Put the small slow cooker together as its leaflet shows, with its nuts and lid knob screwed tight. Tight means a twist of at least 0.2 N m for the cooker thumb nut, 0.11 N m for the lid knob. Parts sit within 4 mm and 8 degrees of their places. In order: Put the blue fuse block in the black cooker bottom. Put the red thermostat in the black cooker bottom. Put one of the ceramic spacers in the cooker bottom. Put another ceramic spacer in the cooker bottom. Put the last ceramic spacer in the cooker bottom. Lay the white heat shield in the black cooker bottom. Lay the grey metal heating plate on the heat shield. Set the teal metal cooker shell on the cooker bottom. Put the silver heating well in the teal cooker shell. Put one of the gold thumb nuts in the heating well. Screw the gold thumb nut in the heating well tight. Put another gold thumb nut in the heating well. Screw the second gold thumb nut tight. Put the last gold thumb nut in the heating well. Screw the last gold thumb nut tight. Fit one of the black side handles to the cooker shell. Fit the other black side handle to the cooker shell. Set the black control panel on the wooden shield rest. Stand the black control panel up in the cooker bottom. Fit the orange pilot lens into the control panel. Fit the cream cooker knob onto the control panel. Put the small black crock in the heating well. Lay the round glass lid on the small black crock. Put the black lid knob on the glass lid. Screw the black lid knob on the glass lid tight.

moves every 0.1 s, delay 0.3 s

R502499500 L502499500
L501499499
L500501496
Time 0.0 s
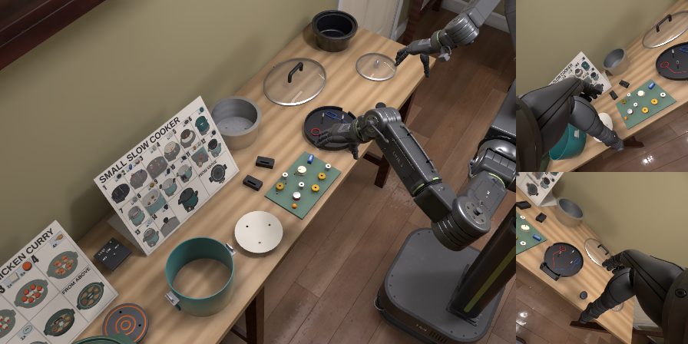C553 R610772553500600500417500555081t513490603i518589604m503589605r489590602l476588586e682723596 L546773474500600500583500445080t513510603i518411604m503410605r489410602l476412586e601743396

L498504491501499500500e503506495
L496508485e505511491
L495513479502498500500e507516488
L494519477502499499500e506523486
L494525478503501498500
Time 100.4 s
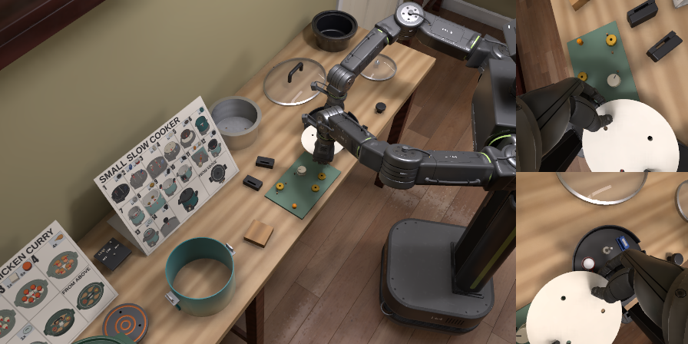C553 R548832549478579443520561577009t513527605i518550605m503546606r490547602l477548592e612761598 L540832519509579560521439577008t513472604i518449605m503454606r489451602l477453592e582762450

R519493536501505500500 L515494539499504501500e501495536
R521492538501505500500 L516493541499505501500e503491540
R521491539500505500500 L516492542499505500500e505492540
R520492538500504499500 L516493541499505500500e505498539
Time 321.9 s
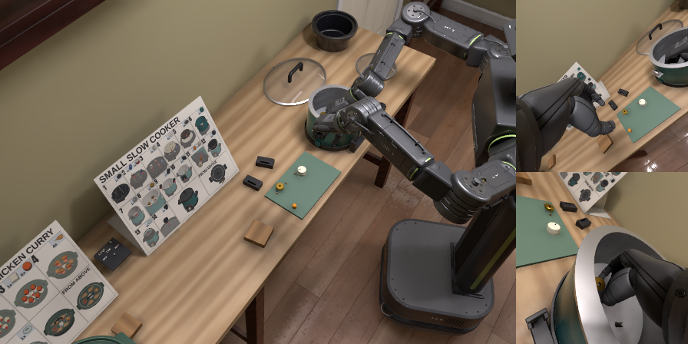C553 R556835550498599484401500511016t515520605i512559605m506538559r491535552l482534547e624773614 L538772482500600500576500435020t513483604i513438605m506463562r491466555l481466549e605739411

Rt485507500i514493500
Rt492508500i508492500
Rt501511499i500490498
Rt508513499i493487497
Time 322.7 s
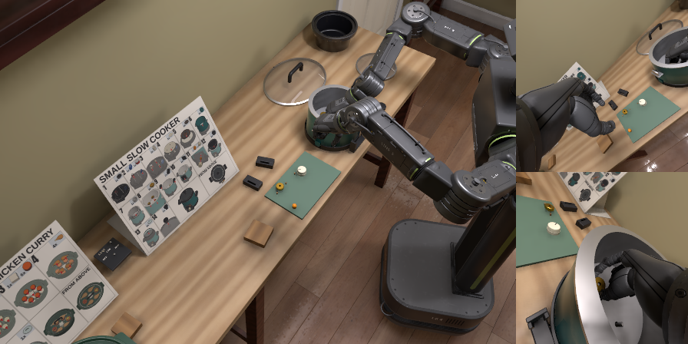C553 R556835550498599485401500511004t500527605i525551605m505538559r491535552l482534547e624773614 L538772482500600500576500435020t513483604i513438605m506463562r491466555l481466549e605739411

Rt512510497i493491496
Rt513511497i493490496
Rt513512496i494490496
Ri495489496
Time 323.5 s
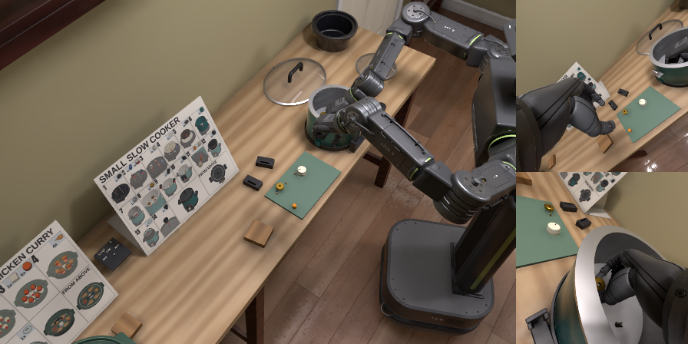C553 R556835550498599484401499511012t511522605i515555605m505538559r491535552l482534547e624773614 L538772482500600500576500435020t513483604i513438605m506463562r491466555l481466549e605739411

Rt500496499i500505500
R501500500t494498500i505503500
Rt487502500i511499500
Rt484506500i514494500
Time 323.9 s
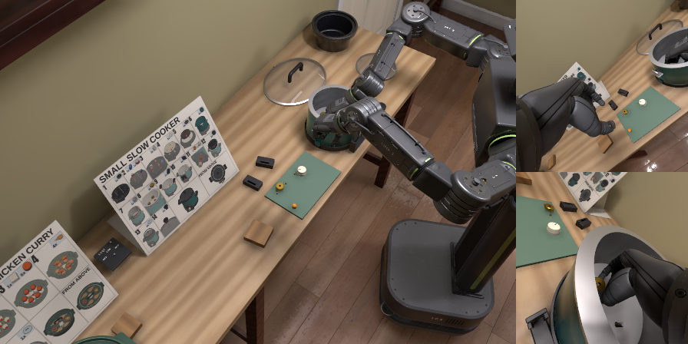C553 R556835550498599484401500511017t515519604i512559605m506538559r491535552l482534547e624773614 L538772482500600500576500435020t513483604i513438605m506463562r491466555l481466549e605739411

Rt489508500i511492500
Rt497509500i503491499
Rt506512499i496489497
Rt510514498i492487496
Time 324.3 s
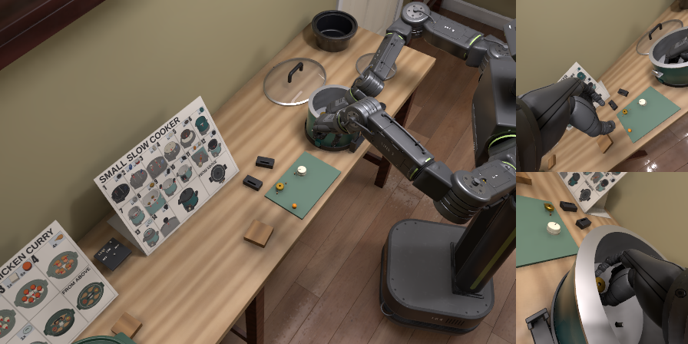C553 R556835550498599485401500511011t499523605i527556605m505538559r491535552l482534547e624773614 L538772482500600500576500435020t513483604i513438605m506463562r491466555l481466549e605739411

Rt512509499i494490497
Ri494491497
Rt511509498
Rt512510498i494491496
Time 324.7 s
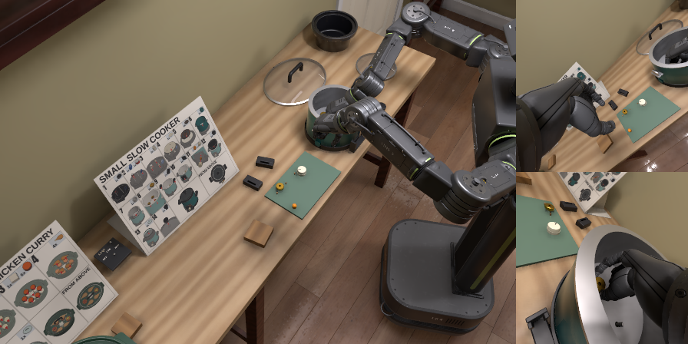C553 R556835550498599485401500511004t501527605i525551605m505538559r491535552l482534547e624773614 L538772482500600500576500435020t513483604i513438605m506463562r491466555l481466549e605739411

Rt512511497i493491496
Rt513512497
Rt513513496i494489496
Ri496488496
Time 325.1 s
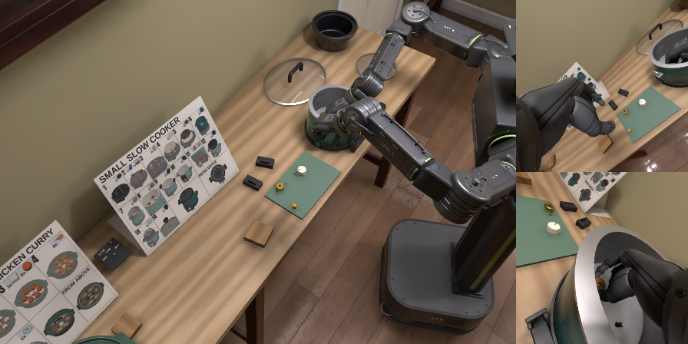C553 R556835550498599484401500511008t504524605i521553605m505538559r491535552l482534547e624773614 L538772482500600500576500435020t513483604i513438605m506463562r491466555l481466549e605739411

Rt510515495
Rt504500499i497502500
Rt503497499i498505500
Ri499505500
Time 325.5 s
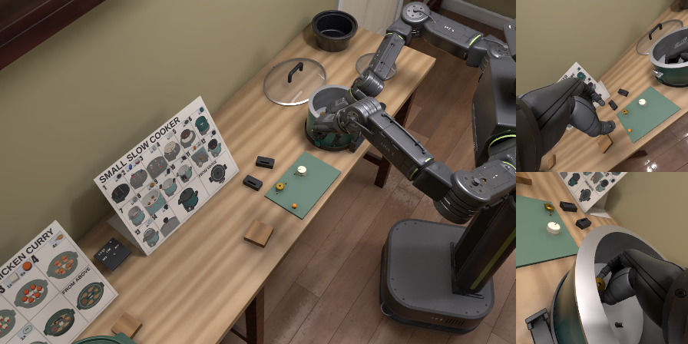C553 R555835550498599484401499511012t512522605i514555605m506538559r491535552l482534547e624773614 L538772482500600500576500435020t513483604i513438605m506463562r491466555l481466549e605739411

Rt497498500i503503500
Rt490500500i509500500
Rt485504500i514496500
Rt485507500i513493500
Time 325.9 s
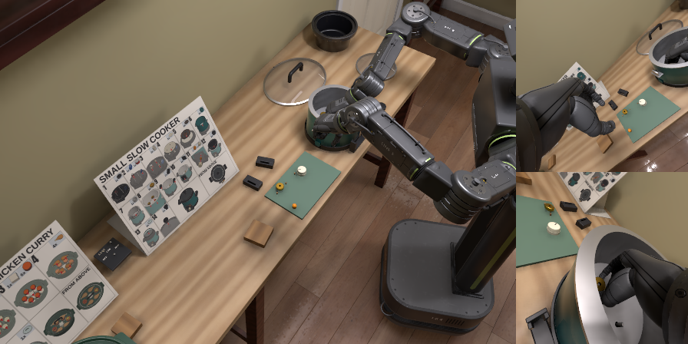C553 R556835550498599485401500511017t514519604i513560605m506538559r491535552l482534547e624773614 L538772482500600500576500435020t513483604i513438605m506463562r491466555l481466549e605739411

Rt493508500i506492499
Rt503511499i498490498
Rt510514499i493487497
Rt512509499
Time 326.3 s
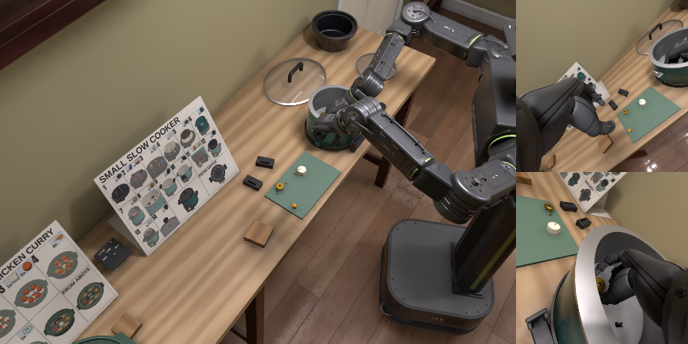C553 R556835550498599485401500511009t498524605i528554605m505538559r491535552l482534547e624773614 L538772482500600500576500435020t513483604i513438605m506463562r491466555l481466549e605739411

Ri494491497
Rt511509498
Rt512509498i494491496
Ri493491496
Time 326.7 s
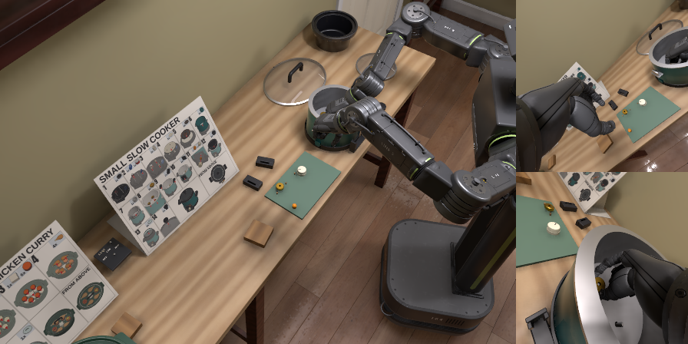C553 R556835550498599485401500511005t501527605i525551605m505538559r491535552l482534547e624773614 L538772482500600500576500435020t513483604i513438605m506463562r491466555l481466549e605739411

Rt513511497
Rt513512496i494490496
Rt512514496i495489496
hold
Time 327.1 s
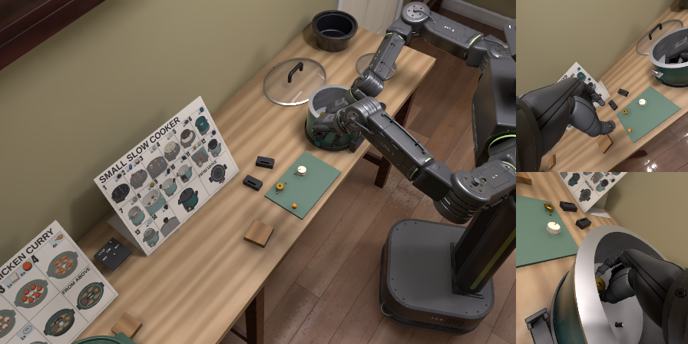C553 R556835550498599484401500511010t506523605i519554605m505538559r491535552l482534547e624773614 L538772482500600500576500435020t513483604i513438605m506463562r491466555l481466549e605739411

Rt505501500i497501500
Rt503499499i498503500
Rt503496499i499505500
Rt500497500i501504500
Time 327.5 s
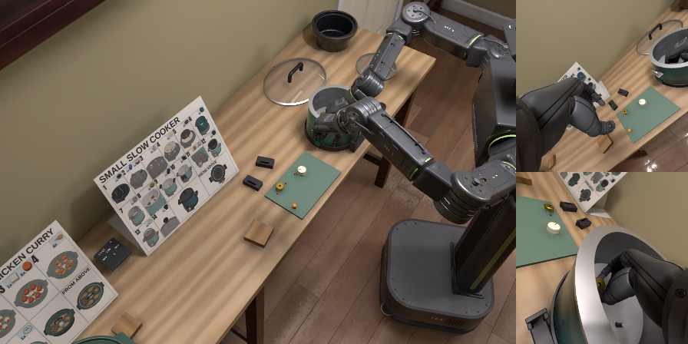C553 R556835550498599484401499511012t513522605i513556605m506538559r491535552l482534547e624773614 L538772482500600500576500435020t513483604i513438605m506463562r491466555l481466549e605739411

Rt493498500i507502500
Rt486503500i512497500
Rt484507500i514494500
Rt490508500i509492500
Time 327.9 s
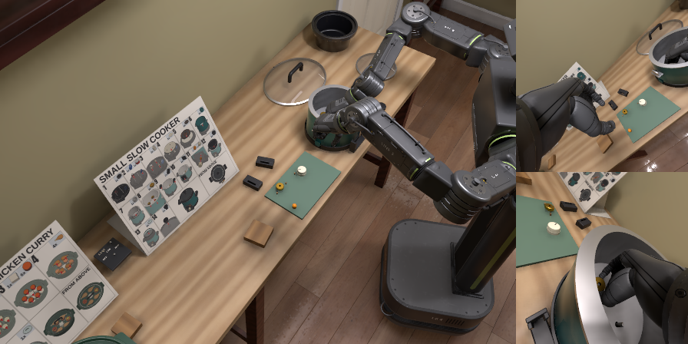C553 R556835550498599485401500511018t513518605i515561605m506538559r491535552l482534547e624773614 L538772482500600500576500435020t513483604i513438605m506463562r491466555l481466549e605739411

Rt499510500i501491499
Rt508513499i495488497
Rt511514498i493487496
Rt512509499i494491497
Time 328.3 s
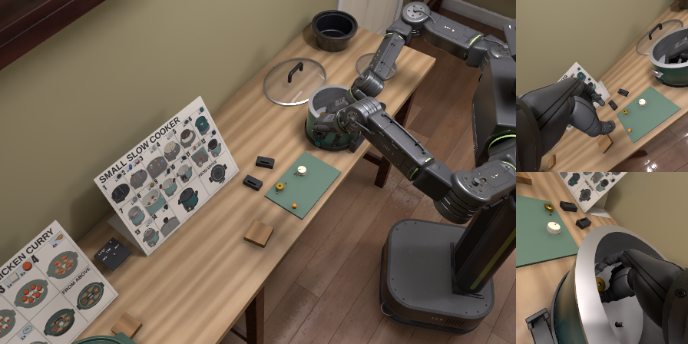C553 R556835550498599485401500511007t498526605i527552605m505538559r491535552l482534547e624773614 L538772482500600500576500435020t513483604i513438605m506463562r491466555l481466549e605739411

hold
Rt512509498i494491496
Rt512510497i494491496
Rt513511497i493491496
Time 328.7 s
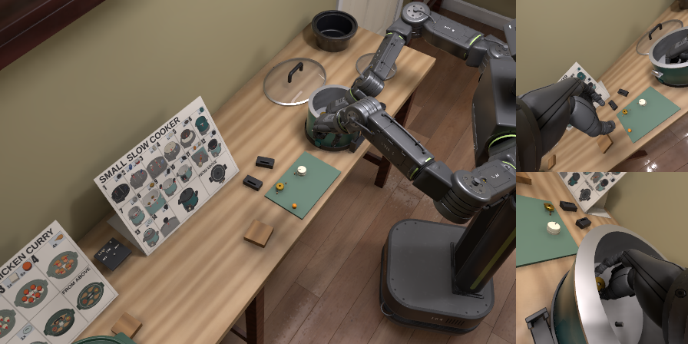C553 R556835550498599485401500511005t502527605i525551605m505538559r491535552l482534547e624773614 L538772482500600500576500435020t513483604i513438605m506463562r491466555l481466549e605739411

Rt513512496i493490496
Rt512513496i494489496
Rt511514495i496488496
hold
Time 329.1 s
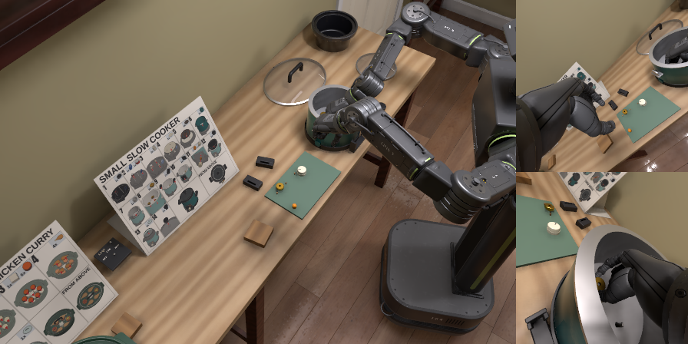C553 R556835550498599484401500511010t506523605i519554605m505538559r491535552l482534547e624773614 L538772482500600500576500435020t513483604i513438605m506463562r491466555l481466549e605739411

Rt504500499i498502500
Rt502497500i498505500
Rt501497500i499505500
Rt495498500i504503500
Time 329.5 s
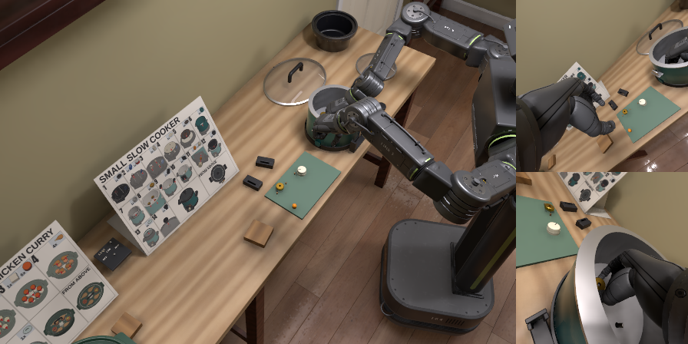C553 R555835550498599484401499511012t514521605i513555605m506538559r491535552l482534547e624773614 L538772482500600500576500435020t513483604i513438605m506463562r491466555l481466549e605739411

Rt489501500i511500500
Rt484505500i514495500
Rt486507500i512493500
Rt495509499i504492499
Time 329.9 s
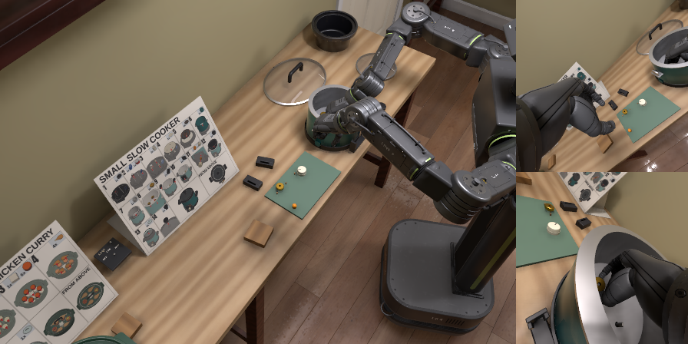C553 R556835550498599485401500511017t510519605i517560605m506538559r491535552l482534547e624773614 L538772482500600500576500435020t513483604i513438605m506463562r491466555l481466549e605739411

Rt505512499i497489498
Rt511514498i493487496
Rt512509499i494490497
Rt512508499i494491497
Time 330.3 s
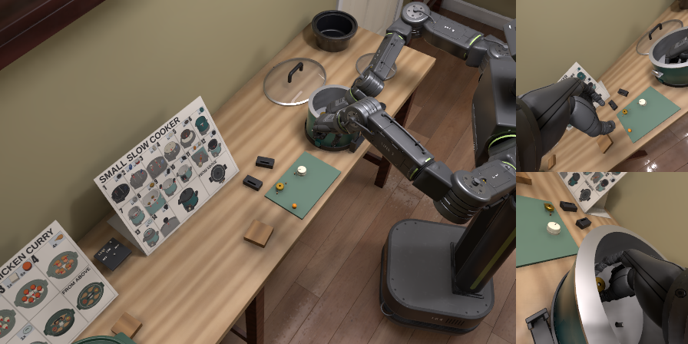C553 R556835550498599485401500511004t499527605i526551605m505538559r491535552l482534547e624773614 L538772482500600500576500435020t513483604i513438605m506463562r491466555l481466549e605739411

hold
Rt512509498i494491496
Rt512510497i493491496
Rt513511497i493490496
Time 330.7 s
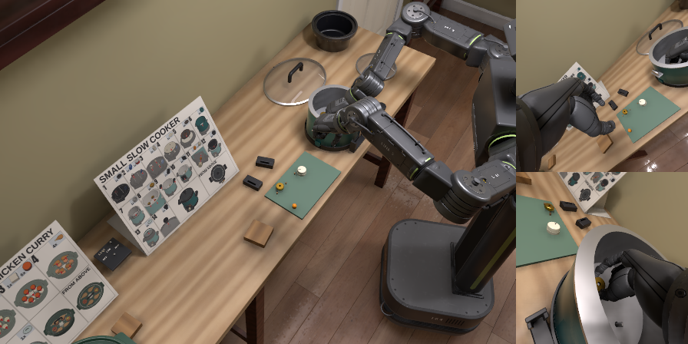C553 R556835550498599485401500511006t502526605i524551605m505538559r491535552l482534547e624773614 L538772482500600500576500435020t513483604i513438605m506463562r491466555l481466549e605739411

Rt513512496i494490496
Rt512514496i496489496
Ri497488496
Rt505501500i497501500
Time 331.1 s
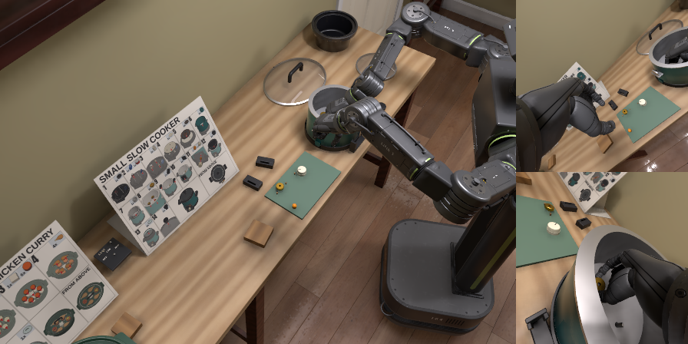C553 R555835550498599484401500511011t507522605i517554605m505538559r491535552l482534547e624773614 L538772482500600500576500435020t513483604i513438605m506463562r491466555l481466549e605739411

Rt503498499i498504500
Rt502496499i499505500
Rt498497500i501504500
Rt492499500i508501500
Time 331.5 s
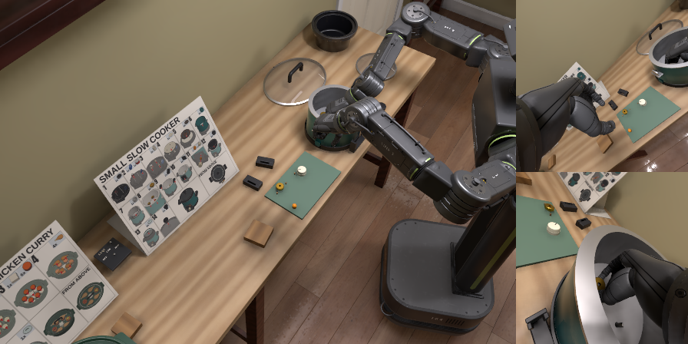C553 R556835550498599484401499511014t514521605i513557605m506538559r491535552l482534547e624773614 L538772482500600500576500435020t513483604i513438605m506463562r491466555l481466549e605739411

Rt486504500i514497500
Rt485507500i514493500
Rt491508500i508492500
Rt501511500i500490499
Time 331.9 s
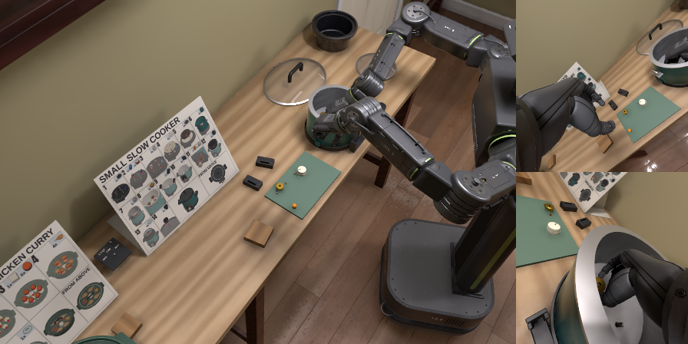C553 R556835550498599485401500511015t504520605i523559605m505538559r491535552l482534547e624773614 L538772482500600500576500435020t513483604i513438605m506463562r491466555l481466549e605739411

Rt509513499i494487497
Rt510513498i492487496
Rt512509499i494491497
Ri494491496
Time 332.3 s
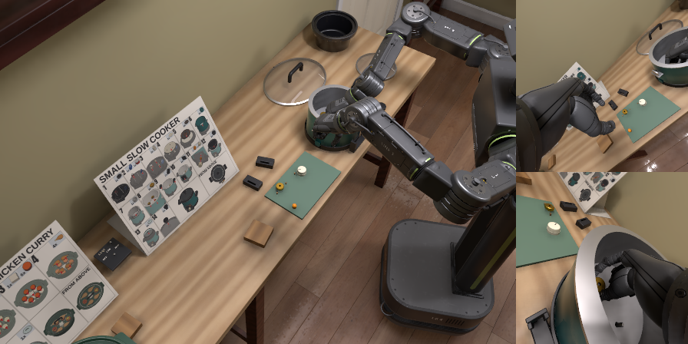C553 R556835550498599485401500511004t500527605i526550605m505538559r491535552l482534547e624773614 L538772482500600500576500435020t513483604i513438605m506463562r491466555l481466549e605739411

Rt512509498i494491496
Rt512510497i493491496
Rt513511497i493491496
Rt513512496i493490496
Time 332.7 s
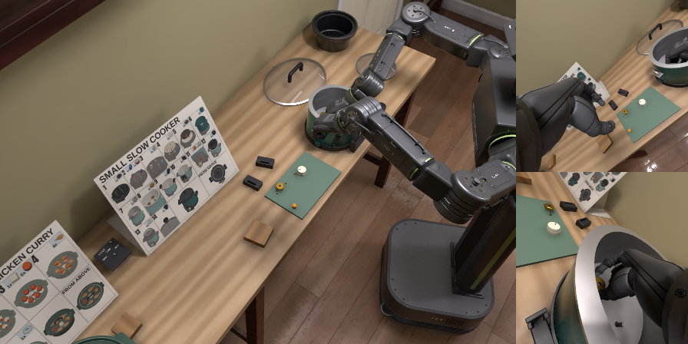C553 R556835550498599485401500511006t502526605i524551605m505538559r491535552l482534547e624773614 L538772482500600500576500435020t513483604i513438605m506463562r491466555l481466549e605739411

Rt512513496
Rt511515495i496488496
hold
Rt504499499i498503500
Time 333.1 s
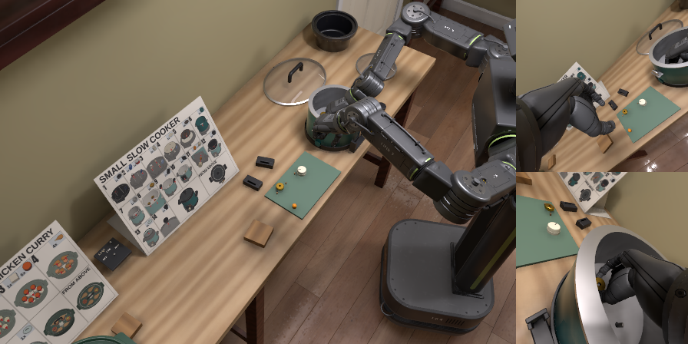C553 R556835550498599484401499511011t509522605i516555605m505538559r491535552l482534547e624773614 L538772482500600500576500435020t513483604i513438605m506463562r491466555l481466549e605739411

Rt502496499i499506500
Rt500496500i500505500
Rt494498500i505503500
Rt487502500i511498500
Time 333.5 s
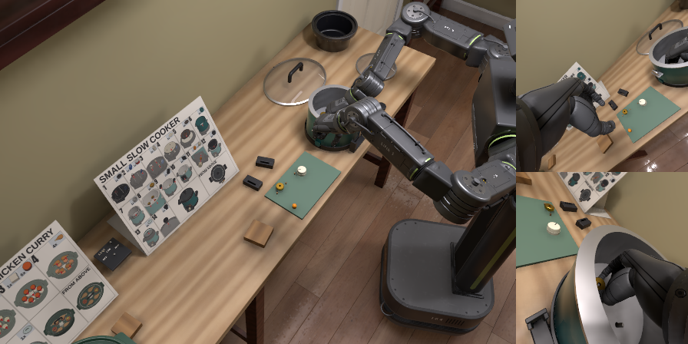C553 R556835550498599484401500511016t515520604i512559605m506538559r491535552l482534547e624773614 L538772482500600500576500435020t513483604i513438605m506463562r491466555l481466549e605739411

R501500500t484506500i514494500
Rt488508500i511492500
Rt497509500i503491499
Rt506512499i496489497
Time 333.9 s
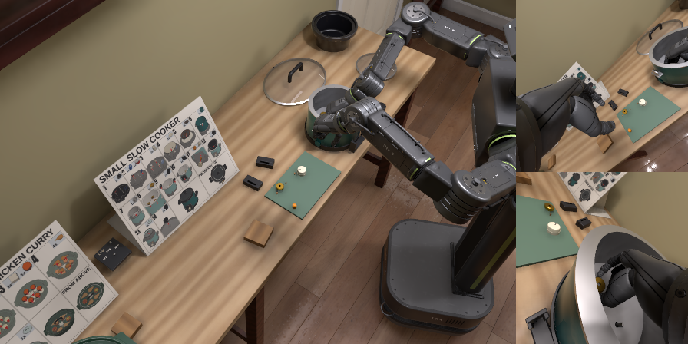C553 R556835550498599485401500511015t503520605i523558605m505538559r491535552l482534547e624773614 L538772482500600500576500435020t513483604i513438605m506463562r491466555l481466549e605739411

Rt511514498i493487496
Rt512509499i494490497
Ri494491497
Rt512509499
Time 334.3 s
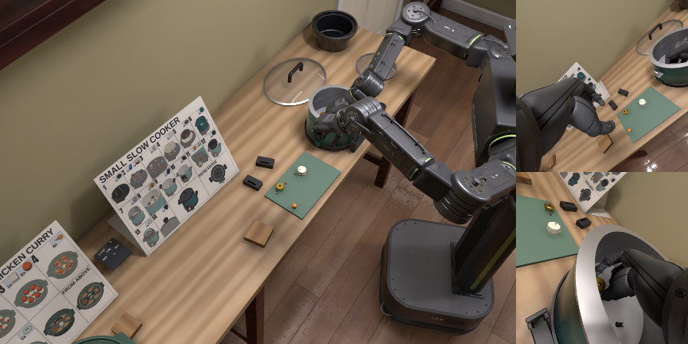C553 R556835550498599485401500511004t500527605i526551604m505538559r491535552l482534547e624773614 L538772482500600500576500435020t513483604i513438605m506463562r491466555l481466549e605739411

Rt512510498i493491496
Rt513510497i493491496
Rt513511496i493490495
Rt513513496i495489496
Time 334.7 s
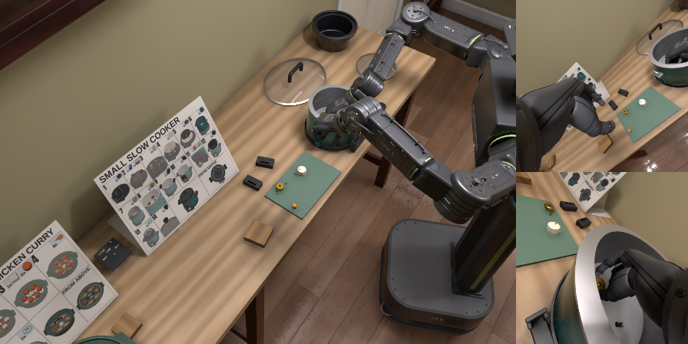C553 R556835550498599485401500511007t502525605i523552605m505538559r491535552l482534547e624773614 L538772482500600500576500435020t513483604i513438605m506463562r491466555l481466549e605739411

Ri496488496
Rt509515496
Rt505500499i497502500
Rt503497499i498504500
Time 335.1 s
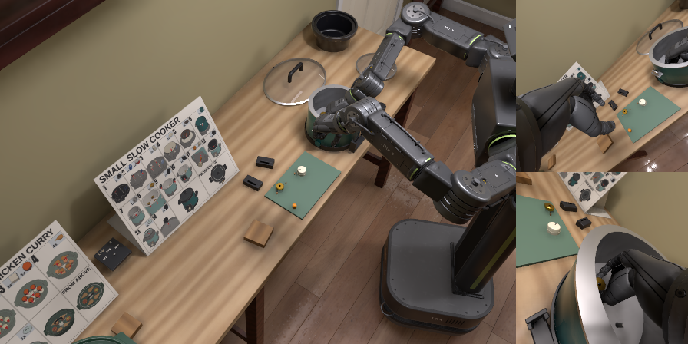C553 R556835550498599484401500511012t510522605i516555605m505538559r491535552l482534547e624773614 L538772482500600500576500435020t513483604i513438605m506463562r491466555l481466549e605739411

Rt502496499i499505500
Rt497497500i503503500
Rt490500500i509500500
Rt485505500i514496500
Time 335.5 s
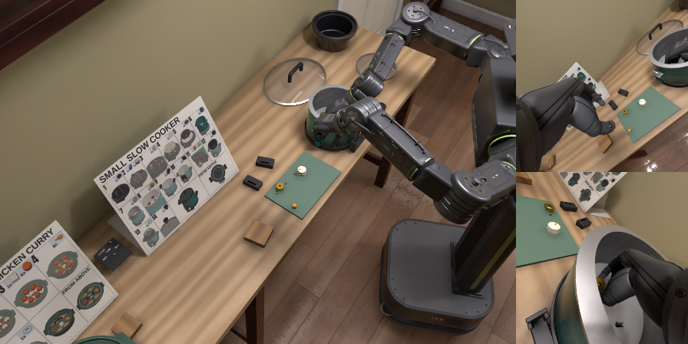C553 R556835550498599484401500511016t515519604i512559605m506538559r491535552l482534547e624773614 L538772482500600500576500435020t513483604i513438605m506463562r491466555l481466549e605739411

Rt485507500i513494500
Rt493509500i506492499
Rt502511500i498490499
Rt510514499i493487497
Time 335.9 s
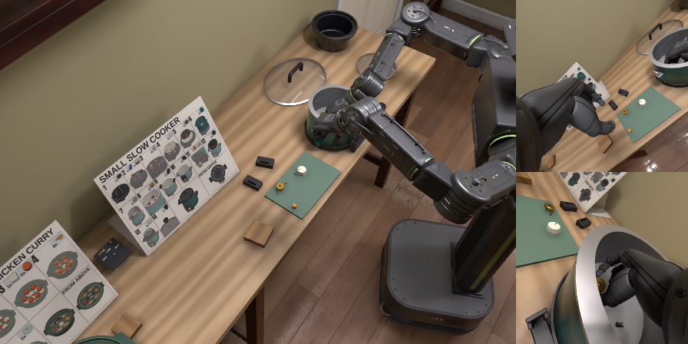C553 R556835550498599485401500511013t501522605i526557605m505538559r491535552l482534547e623773614 L538772482500600500576500435020t513483604i513438605m506463562r491466555l481466549e605739411

Rt512509499i493490497
hold
Rt511509498
Rt512510498i495491496
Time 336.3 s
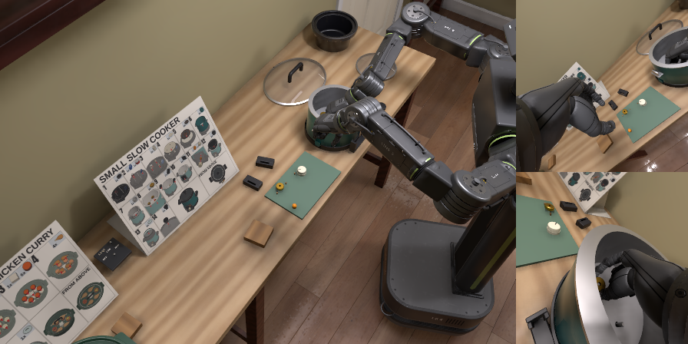C553 R556835550498599485401500511004t501527605i525551605m505538559r491535552l482534547e624773614 L538772482500600500576500435020t513483604i513438605m506463562r491466555l481466549e605739411

Rt512510497i494491496
Rt513511497i493491496
Rt513512496i494490496
Ri495489496
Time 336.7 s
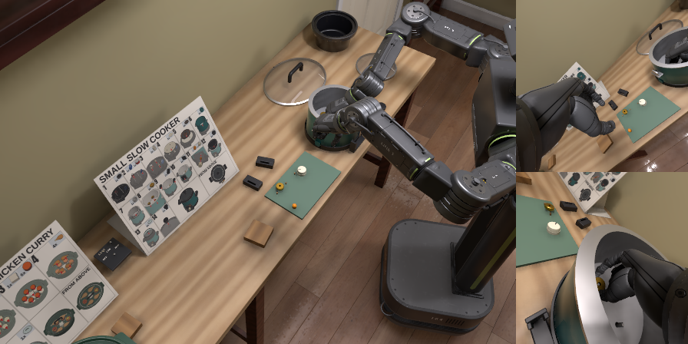C553 R556835550498599484401500511008t503525605i522552605m505538559r491535552l482534547e624773614 L538772482500600500576500435020t513483604i513438605m506463562r491466555l481466549e605739411

Rt510515496
Rt505501500i496501500
Rt504499499i497503500
Rt503496499i498505500
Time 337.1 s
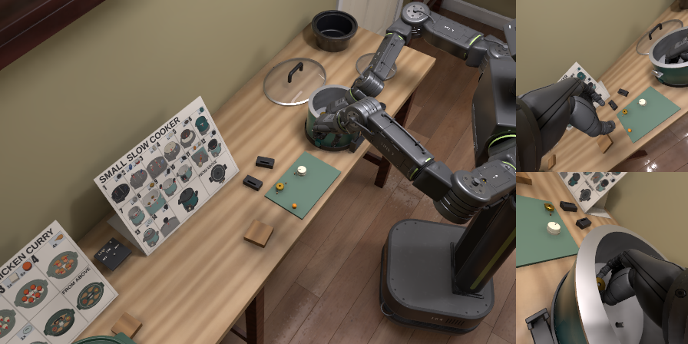C553 R556835550498599484401499511012t511522605i515555605m505538559r491535552l482534547e624773614 L538772482500600500576500435020t513483604i513438605m506463562r491466555l481466549e605739411

Rt500497500i501504500
Rt493498500i507502500
Rt486503500i512498500
Rt484507500i514494500
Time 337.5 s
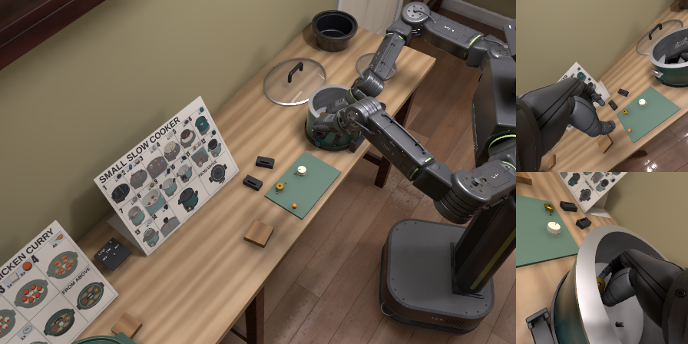C553 R556835550498599484401500511017t515519604i513560605m506538559r491535552l482534547e624773614 L538772482500600500576500435020t513483604i513438605m506463562r491466555l481466549e605739411

Rt490508500i509492500
Rt499510500i501490499
Rt508513499i495488497
Rt511513498i493487496
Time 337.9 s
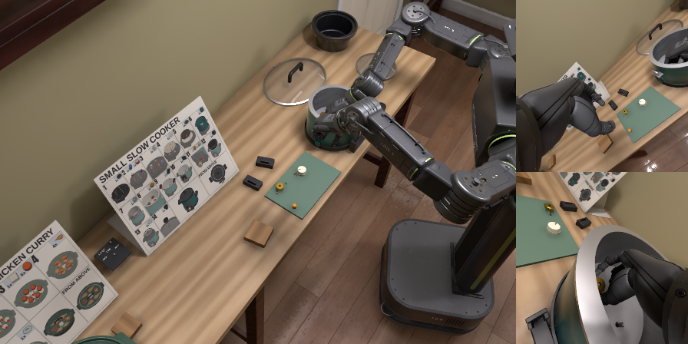C553 R556835550498599485401500511011t498523605i527555605m505538559r491535552l482534547e623773614 L538772482500600500576500435020t513483604i513438605m506463562r491466555l481466549e605739411

Rt512509499i494491497
hold
Rt512509498i494491496
Ri493491496
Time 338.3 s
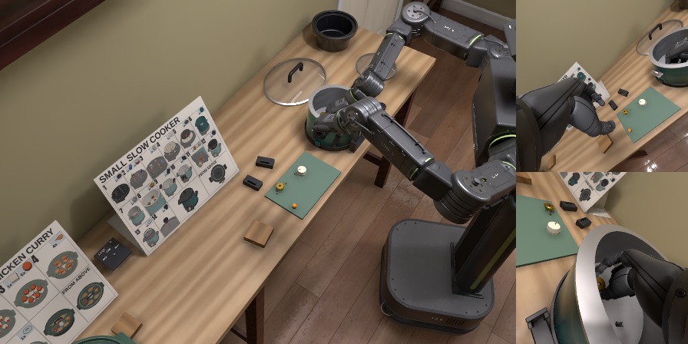C553 R556835550498599485401500511004t501527605i526550605m505538559r491535552l482534547e624773614 L538772482500600500576500435020t513483604i513438605m506463562r491466555l481466549e605739411

Rt513510497i493491496
Rt513512496i493490496
Rt512513496i495489496
Rt511515496i496488496
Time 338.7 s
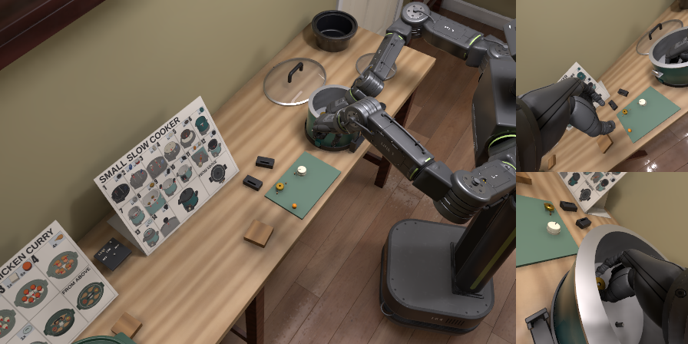C553 R556835550498599484401500511009t504524605i520553605m505538559r491535552l482534547e624773614 L538772482500600500576500435020t513483604i513438605m506463562r491466555l481466549e605739411

hold
Rt504500499i498502500
Rt502497499i499505500
Rt501496499i500505500
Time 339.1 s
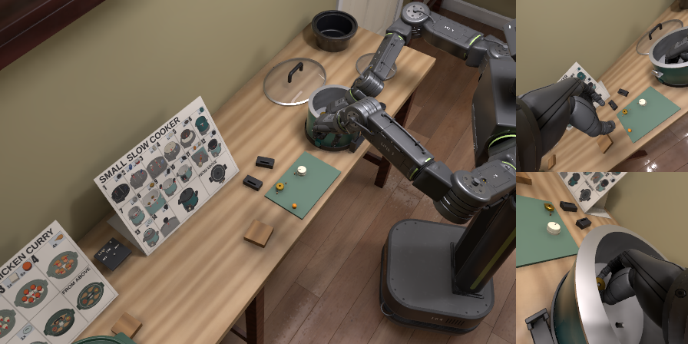C553 R555835550498599484401499511012t513522605i513555605m506538559r491535552l482534547e624773614 L538772482500600500576500435020t513483604i513438605m506463562r491466555l481466549e605739411

Rt495498500i504503500
Rt488501500i510500500
Rt484505500i514495500
Rt487507500i513493500
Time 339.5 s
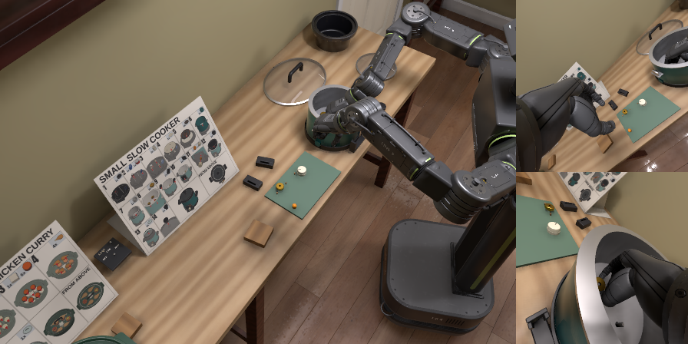C553 R556835550498599485401500511018t514518605i513560605m506538559r491535552l482534547e624773614 L538772482500600500576500435020t513483604i513438605m506463562r491466555l481466549e605739411

Rt496509500i505492499
Rt505512499i497489498
Rt510514498i492487496
Rt512509499i493490497
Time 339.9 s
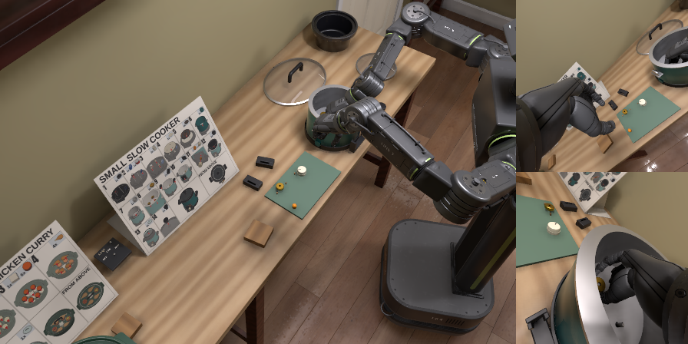C553 R556835550498599485401500511009t498524605i528554605m505538559r491535552l482534547e623773614 L538772482500600500576500435020t513483604i513438605m506463562r491466555l481466549e605739411

hold
Ri495491497
hold
Rt510510498
